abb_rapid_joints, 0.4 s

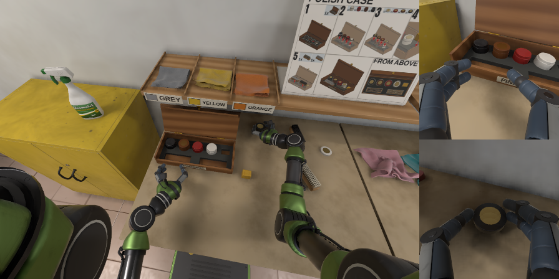R joints 9 18 79 63 -73 24, 748 -180 836, 89 24 -39, 32 -93 16, 47, tips 0 -33 145, 12 29 146, -12 34 146. L joints 9 -46 138 65 -41 33, 403 213 890, 92 21 -33, 22 -98 1, 56, tips 0 37 145, 12 -36 147, -12 -36 147. Torso joints 534. Base. Camera 105 10 1531, 59 9 -80, 14 -99 0
T_ROB_R: MoveAbsJ [9.1,18.1,79.0,62.6,-72.9,24.1], vmax, fine, tool0;
T_ROB_R: g_MoveTo 47.0;
T_ROB_R: Set_thumb [0.0,-32.6,145.3];
T_ROB_R: Set_index [11.5,29.0,146.2];
T_ROB_R: Set_middle [-11.5,33.9,146.5];
T_ROB_L: MoveAbsJ [8.9,-45.7,138.0,65.2,-40.9,33.4], vmax, fine, tool0;
T_ROB_L: g_MoveTo 56.0;
T_ROB_L: Set_thumb [0.0,37.2,145.4];
T_ROB_L: Set_index [11.5,-35.6,146.6];
T_ROB_L: Set_middle [-11.5,-36.3,146.6];
Set_torso [534.0];
Set_base [0.0,0.0,0.0];

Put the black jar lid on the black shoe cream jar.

T_ROB_R: MoveAbsJ [9.6,11.3,90.8,62.2,-77.8,27.6], vmax, fine, tool0;
T_ROB_R: g_MoveTo 44.4;
T_ROB_R: Set_thumb [0.0,-31.5,145.7];
T_ROB_R: Set_index [11.5,30.1,146.2];
T_ROB_R: Set_middle [-11.5,30.5,145.8];
T_ROB_L: g_MoveTo 55.6;
T_ROB_L: Set_thumb [0.0,36.6,145.4];
T_ROB_L: Set_index [11.5,-35.5,146.5];
T_ROB_L: Set_middle [-11.5,-36.8,146.4];
